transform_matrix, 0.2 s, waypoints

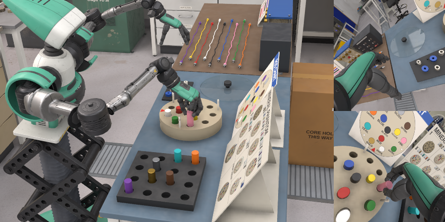R 578 -28 103, -1 0 -100, 100 -1 -1, 17, tips 15 30 124, 24 62 125, 6 62 125, -10 43 56, -22 42 51. L 429 445 182, 0 0 -100, -99 -13 0, 96, tips 15 12 123, 21 -106 124, 4 -106 125, -13 -107 122, -28 -104 102. Base. Camera 849 -1539 1039, -20 83 -52, 98 20 -5
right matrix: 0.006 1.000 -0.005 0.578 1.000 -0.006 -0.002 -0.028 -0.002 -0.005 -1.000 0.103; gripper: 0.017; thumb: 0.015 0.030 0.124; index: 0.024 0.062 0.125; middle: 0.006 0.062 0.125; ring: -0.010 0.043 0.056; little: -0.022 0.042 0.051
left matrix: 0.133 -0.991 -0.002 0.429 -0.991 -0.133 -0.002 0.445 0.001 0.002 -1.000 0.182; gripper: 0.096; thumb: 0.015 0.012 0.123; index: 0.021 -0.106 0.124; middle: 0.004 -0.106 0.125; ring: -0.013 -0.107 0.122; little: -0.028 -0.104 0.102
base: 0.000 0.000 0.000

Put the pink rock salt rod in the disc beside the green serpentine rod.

right matrix: 0.006 1.000 -0.006 0.578 1.000 -0.006 -0.002 -0.028 -0.002 -0.006 -1.000 0.090; gripper: 0.002; thumb: 0.016 0.043 0.120; index: 0.023 0.055 0.123; middle: 0.006 0.056 0.122; little: -0.021 0.041 0.051
left matrix: 0.133 -0.991 -0.002 0.429 -0.991 -0.133 -0.002 0.444 0.001 0.002 -1.000 0.182
